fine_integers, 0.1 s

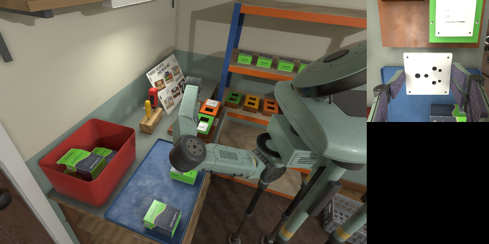R 533 -283 137, 3 -8 -100, -94 33 -6, 74. Base. Camera 588 548 788, -3 -80 -60, -100 -1 6
53313,-28319,13734,17981,-25440,1315,7435,0,0,0

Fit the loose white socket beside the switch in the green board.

49539,-33694,14558,17943,-25338,1666,6494,3,14,0
